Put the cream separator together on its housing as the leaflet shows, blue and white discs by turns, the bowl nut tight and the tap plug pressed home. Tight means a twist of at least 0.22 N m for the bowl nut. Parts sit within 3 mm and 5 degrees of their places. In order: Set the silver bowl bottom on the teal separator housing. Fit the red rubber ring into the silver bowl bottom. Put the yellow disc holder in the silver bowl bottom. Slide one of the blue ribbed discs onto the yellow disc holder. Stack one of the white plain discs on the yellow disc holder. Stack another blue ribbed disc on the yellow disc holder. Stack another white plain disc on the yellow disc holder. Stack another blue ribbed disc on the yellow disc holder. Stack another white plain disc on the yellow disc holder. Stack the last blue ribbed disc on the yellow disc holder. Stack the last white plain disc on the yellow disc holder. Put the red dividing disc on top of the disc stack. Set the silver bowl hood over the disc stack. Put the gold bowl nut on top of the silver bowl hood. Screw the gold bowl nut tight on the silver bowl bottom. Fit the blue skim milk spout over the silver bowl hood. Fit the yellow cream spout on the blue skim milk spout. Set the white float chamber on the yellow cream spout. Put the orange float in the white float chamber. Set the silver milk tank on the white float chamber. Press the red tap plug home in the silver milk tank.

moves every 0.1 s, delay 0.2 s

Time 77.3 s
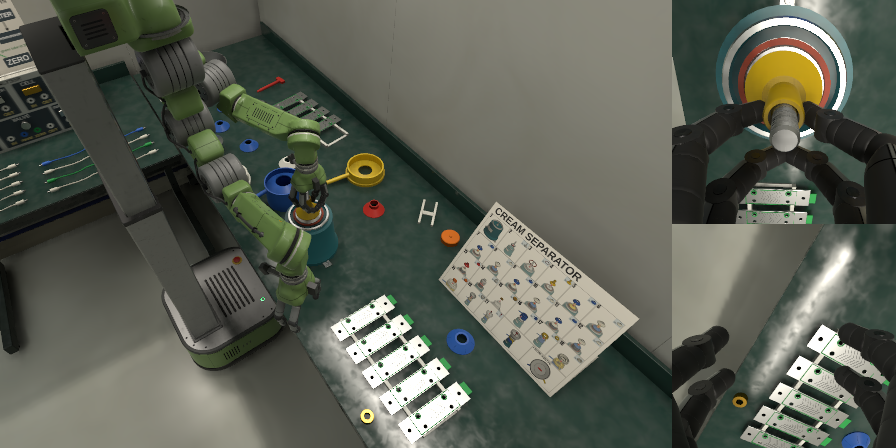C550 R476736377500600500542500591079t519453647i518548647m482548647r482452647e430685439 L480734460500600501583499556019t518517646i518482646m482497646r482507646e417661504

L497505501t500481491i500527488m500527483r500473484
Lt500488495i500517493m500519490r500482491
Lt500486494i500519492m500521488r500480489
Lt500484493i500523491m500524486r500477487
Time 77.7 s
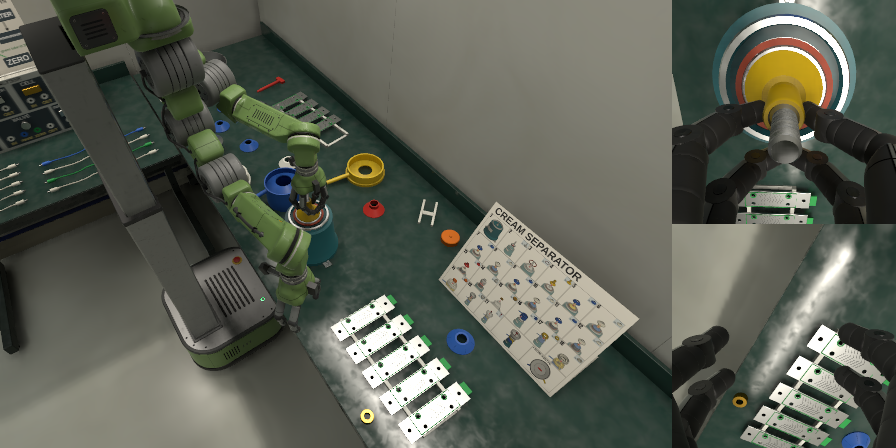C550 R476736377500600500542500591079t519453647i518548647m482548647r482452647e430685439 L480736460500600501583499556019t518516646i518481646m482497646r482507646e417661504

Lt500481492i500525489m500527483r500474485
Lt500479491i500528487m500529481r500471483
Lt500478490i500530486m500531479r500470481
Lt500482492i500525489m500527484r500474485
Lt500488497i500519494m500519490r500481491
Lt500512505i500494504m500487505r500511505
Lt500538506i500467505m500454506r500539507
Lt500548502i500450502m500439502r500562501
Lt500540496i500459498m500451498r500552497
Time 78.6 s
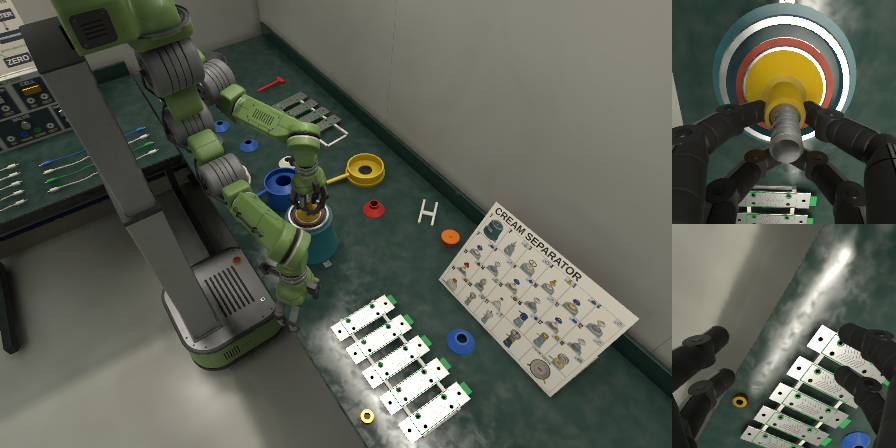C550 R476736377500600500542500591079t519453647i518548647m482548647r482452647e430685439 L479736460500600501583499556022t518519648i518481647m482496647r482508647e417660504

Lt500522494i500473495m500467493r500533493
Li500487496m500483495
hold
Lr500502499
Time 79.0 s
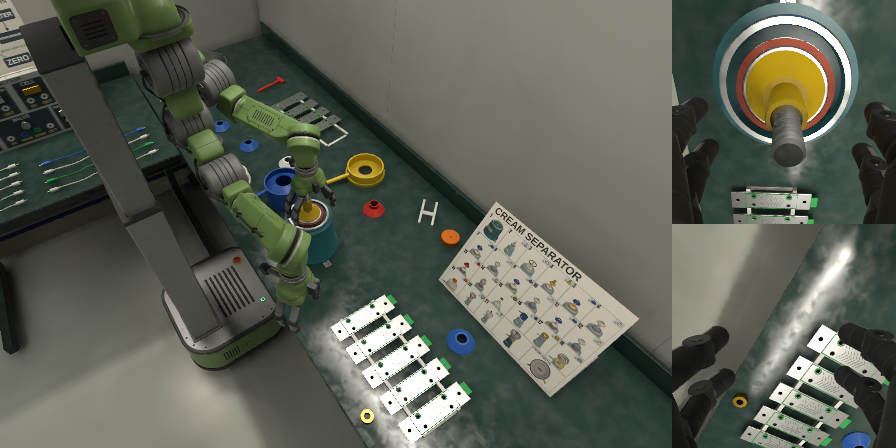C550 R476736377500600500542500591079t519453647i518548647m482548647r482452647e430685439 L479737460500600501583499556121t518570648i518433649m482435650r482568649e417661504

Lt500501500
L498497501t500494500i500503500m500503500r500497500
L498490501t500487500i500509500m500509500r500491500
L498483501i500512500m500511500r500489500
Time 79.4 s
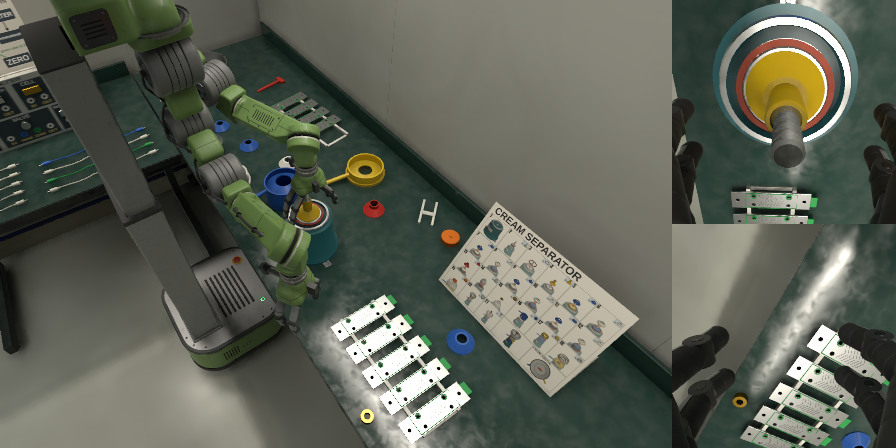C550 R476736377500600500542500591079t519453647i518548647m482548647r482452647e430685439 L479737460500600501583499556126t518574647i518426647m482427647r482574647e417661504

L498476501t500491500i500511500m500511500r500489500
L497473502t500494500i500511500m500510500r500489500
L497471503i500511500m500511500r500489500
L497473509t500496500i500511500m500510500r500490500
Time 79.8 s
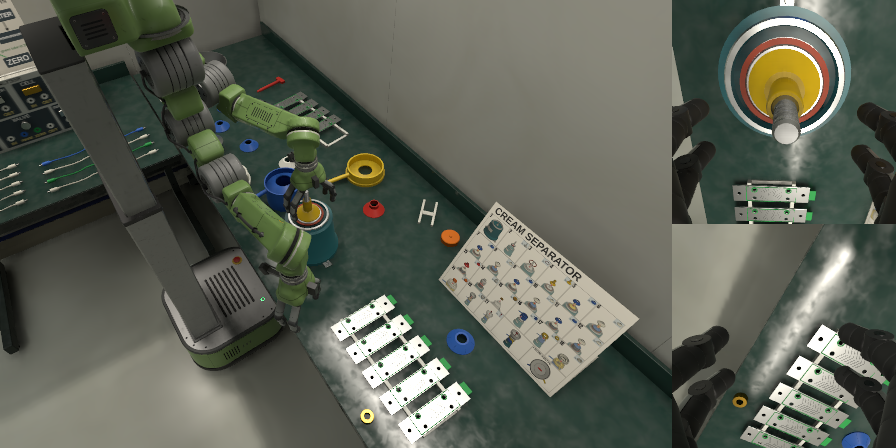C550 R476736377500600500542500591079t519453647i518548647m482548647r482452647e430685439 L480731460500600501583499556105t518560647i518439647m482439647r482562647e416662504

L497480521500498501500t500495500i500504500m500509500r500491500
L495489535501496501500t500493500i500504500m500504500r500496500
L493496547501495500500t500492500i500504500m500503500r500497500
L493499552500495500500t500497500i500511499m500509499r500491499
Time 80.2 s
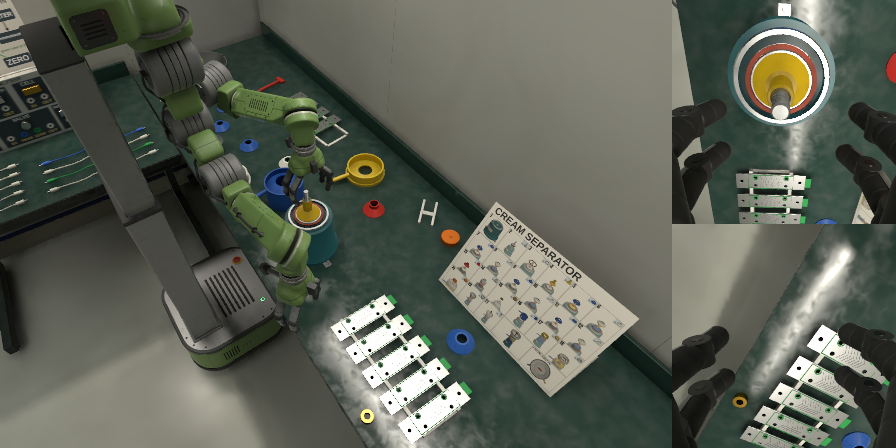C550 R476736377500600500542500591079t519453647i518548647m482548647r482452647e430685439 L479721464501600500582500557087t518554647i518450647m482451647r482549647e415664507

L492502554500495501500t500502500i500501500m500502500r500498500
L493502553501495501500t500501500i500501500m500501500r500499500
L493503552501495501500t500497500i500497500m500497500r500503500
L493503552501495501500
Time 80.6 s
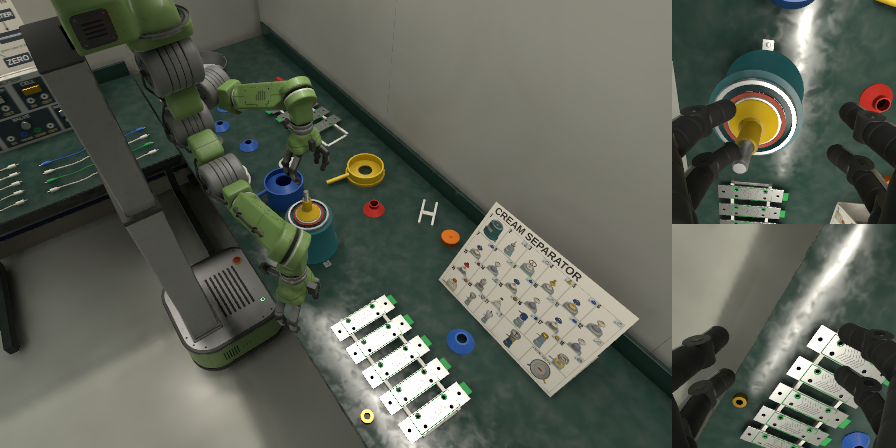C550 R476736377500600500542500591079t519453647i518548647m482548647r482452647e430685439 L477720484501600500578500563075t518549647i518457646m482457647r482543647e409674519

L493503554501495501500
L493502555501495501500r500501500
L491503555501495501500
L489505554501494501500
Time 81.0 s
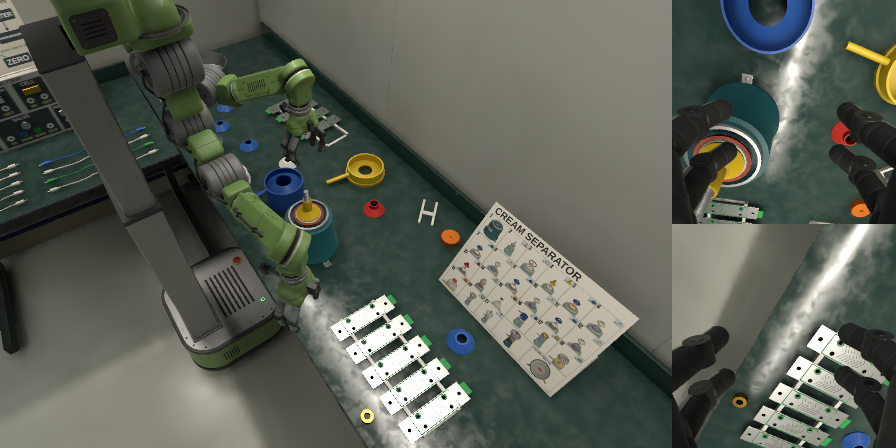C550 R476736377500600500542500591079t519453647i518548647m482548647r482452647e430685439 L474721505501600500573500568075t518546647i518455647m482455647r482545647e404680530

L487507552501494500500
L484510550500494500500
L480513548501493501500
L477515546501493501500
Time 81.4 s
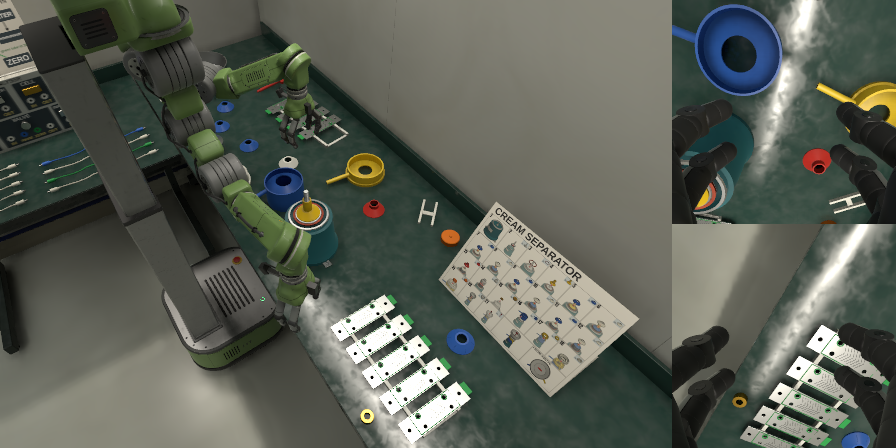C550 R476736377500600500542500591079t519453647i518548647m482548647r482452647e430685439 L470722527500600500568500574075t518546647i518454647m482454647r482546647e397683540

L475518544501492500500
L473520542501492500500
L471522539500492501500
L471524537500492501500
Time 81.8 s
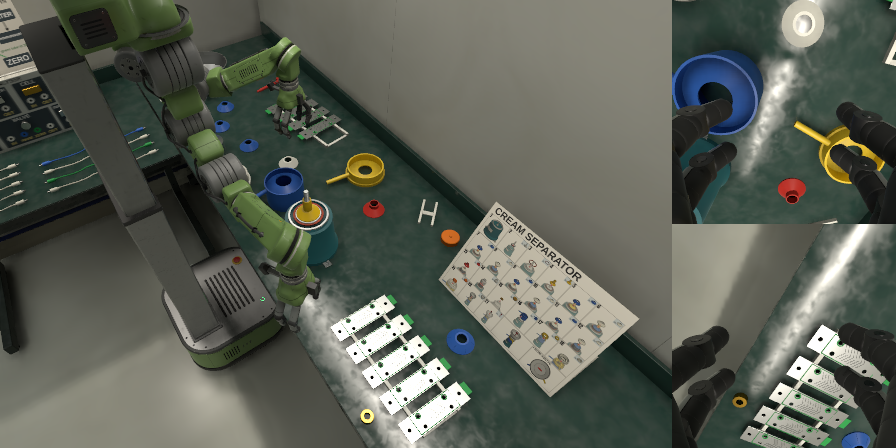C550 R476736377500600500542500591079t519453647i518548647m482548647r482452647e430685438 L462728546501600500560500580075t518546647i518454647m482454647r482546647e387689548

L470525534501492500500
L469525532501492500500
L468523533501492500500
L468522535501492500500
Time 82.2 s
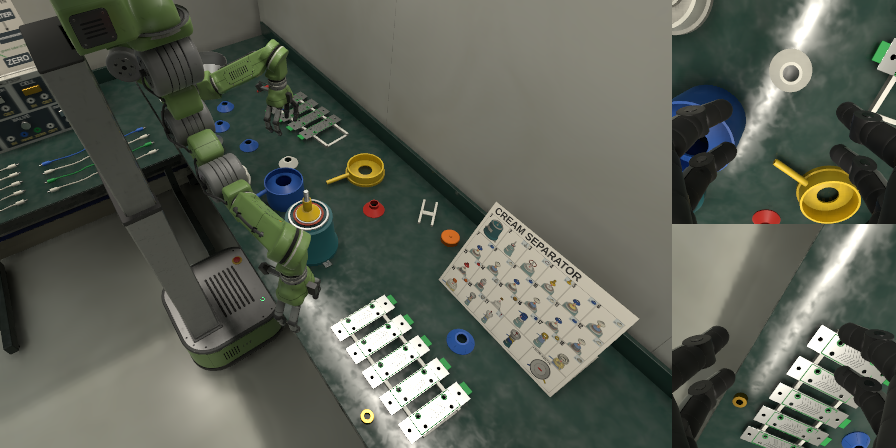C550 R476736377500600500542500591079t519453647i518548647m482548647r482452647e430685438 L450738561500600500550500587075t518546647i518454647m482454647r482546647e376695551

L468523537500492500500
L468524536500492501500
L469525533501492501500
L470525527501493500500
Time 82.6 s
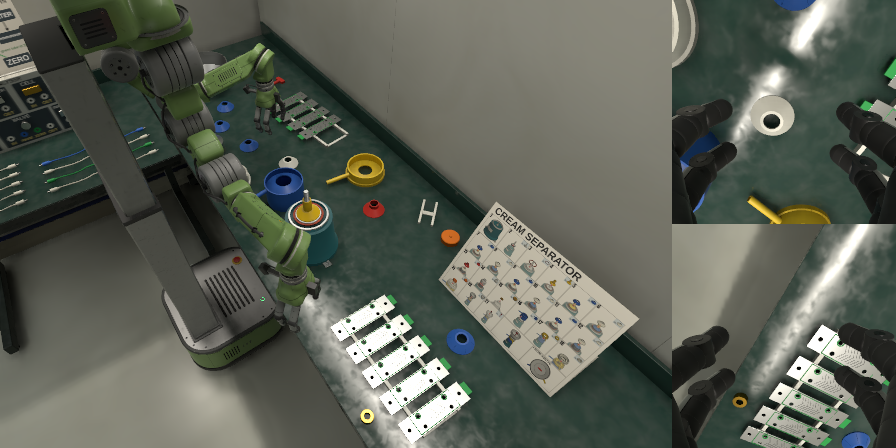C550 R476736377500600500542500591079t519453647i518548647m482548647r482452647e431685438 L437748575500600500540500592075t518546647i518454647m482454647r482546647e365700552

L472524520501494500500
L474523514501495500500
L474523509501495500500
L474523506501495500500
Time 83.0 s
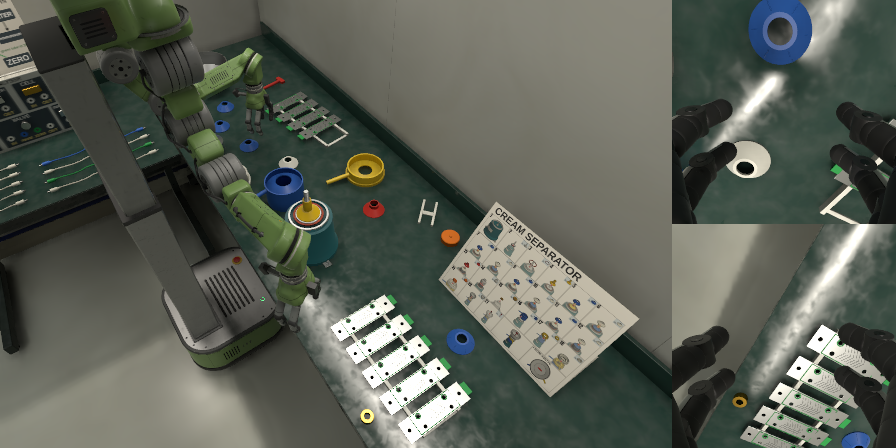C550 R476736377500600500542500591079t519453647i518548647m482548647r482452647e431685438 L425758587500600500530500595075t518546647i518454647m482454647r482546647e358703550

L475524505500495500500
L476523504500495500500
L480519503500496500500
L485514502501497500500
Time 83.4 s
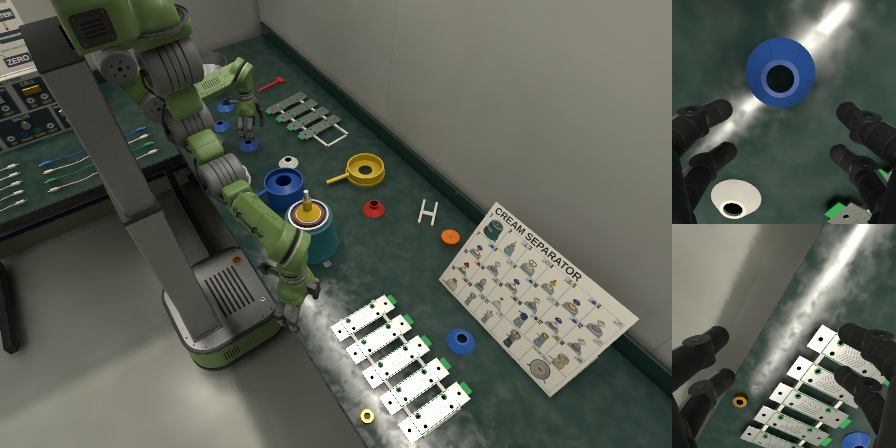C550 R476736377500600500542500591079t519453647i518548647m482548647r482452647e431685438 L415768590500600500523500597075t518546647i518454647m482454647r482546647e351704546

L491507501
L496502501
hold
hold
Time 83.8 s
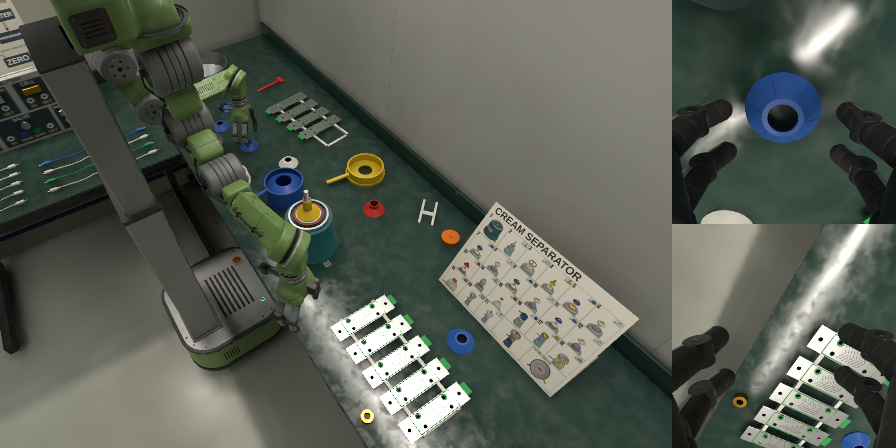C550 R476736377500600500542500591079t519453647i518548647m482548647r482452647e431685438 L408774590500600500519500598075t518546647i518454647m482454647r482546647e348705543

hold
hold
hold
L500501500
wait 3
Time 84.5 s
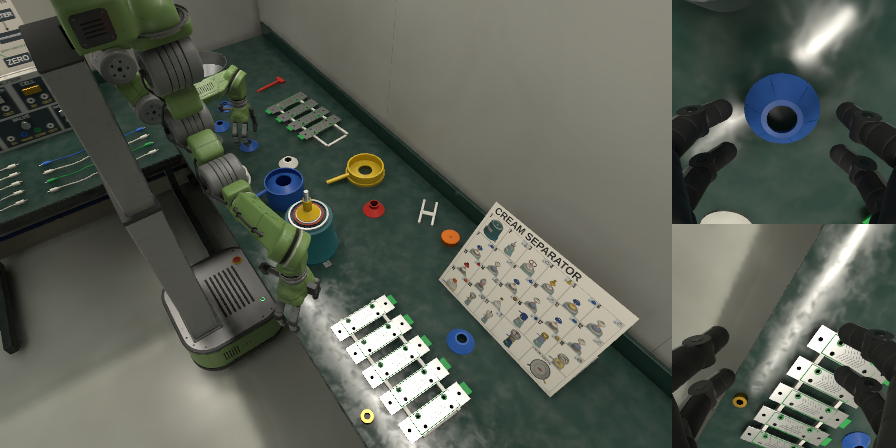C550 R476736377500600500542500591079t519453647i518548647m482548647r482452647e431685438 L409774591500600501519499598075t518546647i518454647m482454647r482546647e348705544

L499505500
L499510500
L499513500
L499514500
L499513501
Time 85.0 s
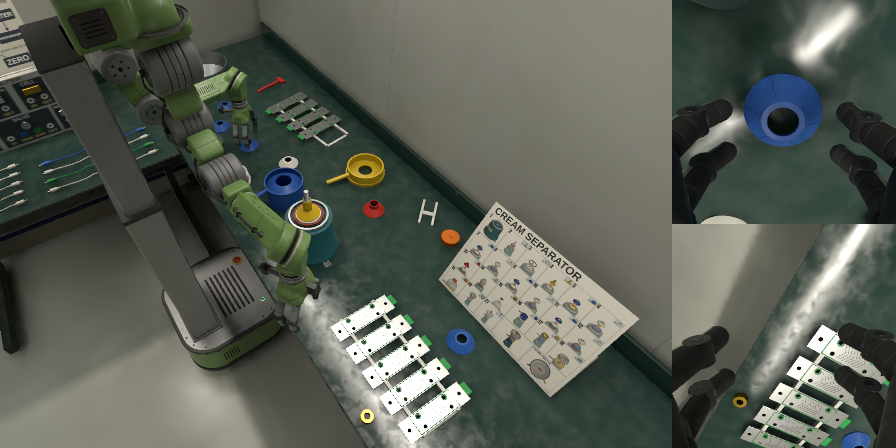C550 R476736377500600500542500591079t519453647i518548647m482548647r482452647e431685438 L409777590499600501519499598075t518546647i518454647m482454647r482546647e348705544

L499511501
L498508500499500499500
L499506501
L500505501
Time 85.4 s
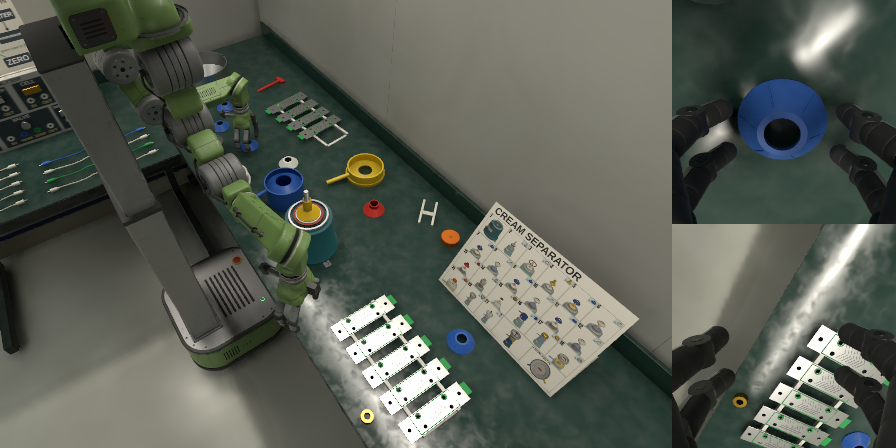C550 R476736377500600500542500591079t519453647i518548647m482548647r482452647e431685438 L409782590499600500519500598075t518546647i518454647m482454647r482546647e349706544

L500504500
hold
hold
Lt500496496i500505495m500505495r500495496
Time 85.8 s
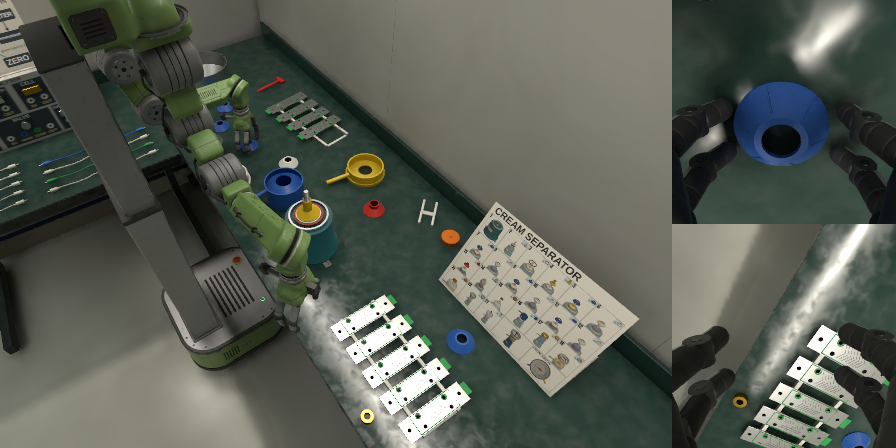C550 R476736377500600500542500591079t519453647i518548647m482548647r482452647e431685438 L409784590500600500519500598075t518546647i518455646m482455647r482546647e349706544

hold
L499502500t500495494i500506493m500506493r500493493
Lt500494493i500505493m500505493r500495493
Lt500495493i500505493m500504493r500496493
Lt500497495i500504493m500504493r500496493
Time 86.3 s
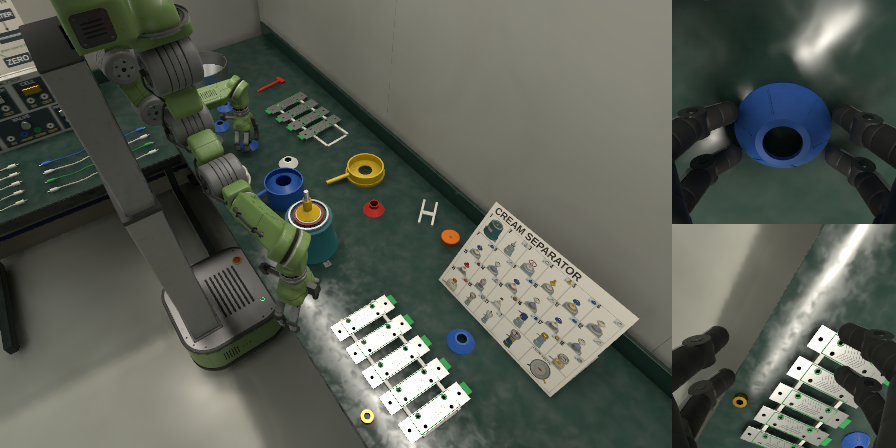C550 R476736377500600500542500591079t519453647i518548647m482548647r482452647e431685438 L409784590500600500519500598064t518541642i518461641m482461641r482540642e349706544

Lt500498497i500504494m500504494r500496493
Li500504496m500505496r500495495
Lt500498497i500505498m500505498r500495498
Lt500497496i500505500m500504500r500495500
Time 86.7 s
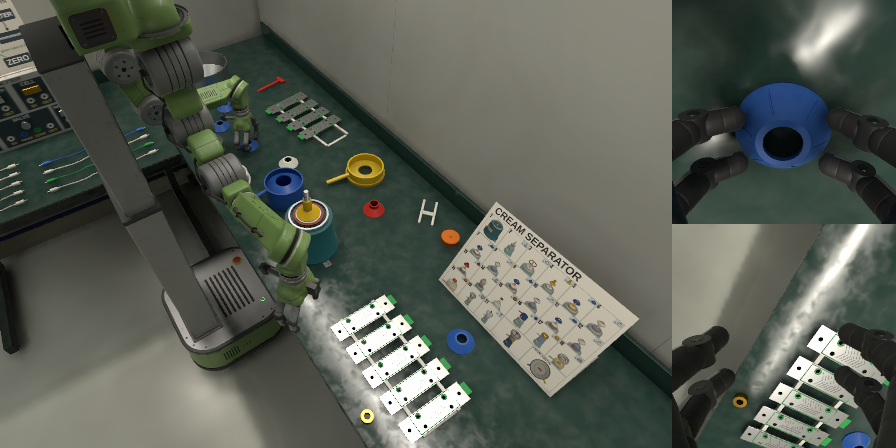C550 R476736377500600500542500591079t519453647i518548647m482548647r482452647e431685438 L409784590500600500519500598052t518535635i518467632m482467632r482533632e349706544

Lt500496497i500505500m500505500r500495500
Lt500496498i500505500m500505500r500495500
Lt500496499i500505500m500505500r500495500
Lt500497500i500500501m500505500r500500501
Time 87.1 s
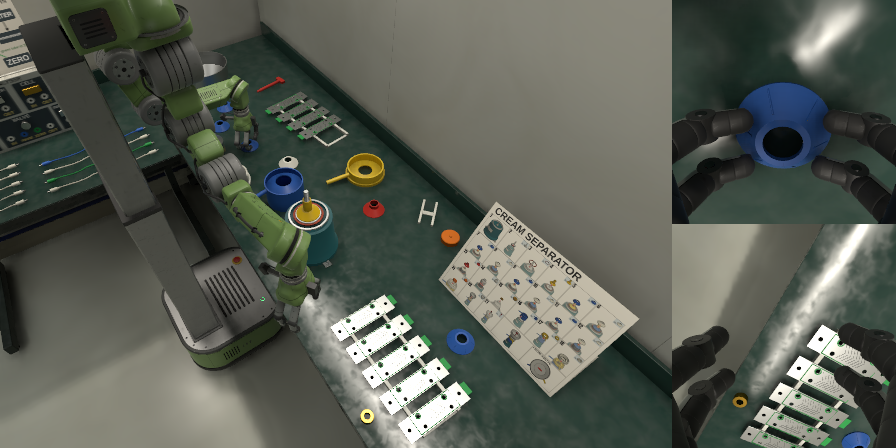C550 R476736377500600500542500591079t519453647i518548647m482548647r482452647e431685438 L409784590500600500519500598043t518532631i518473630m482472631r482527630e349706544

Lt500494500i500499500m500499500r500501500
hold
Lt500498500
Lt500498499i500508498m500508498r500493498
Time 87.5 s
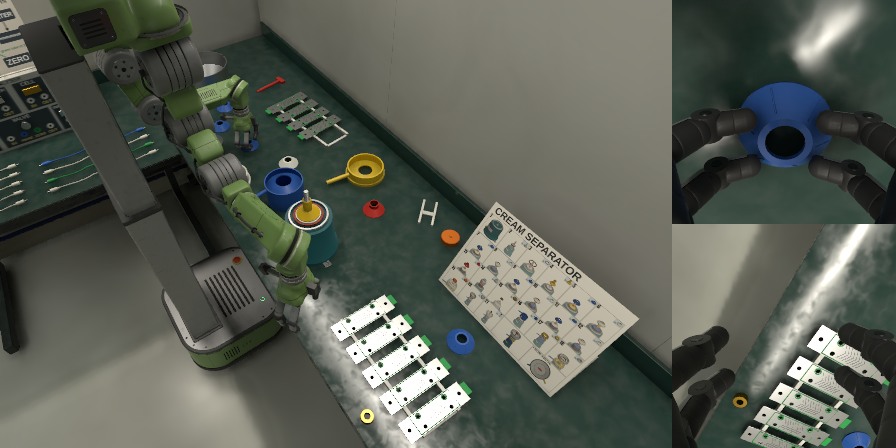C550 R476736377500600500542500591079t519453647i518548647m482548647r482452647e431685438 L409784590500600500519500598037t518527630i518474631m482476631r482526631e349706544

hold
Li500507498
Lm500505499
Li500503499m500503499
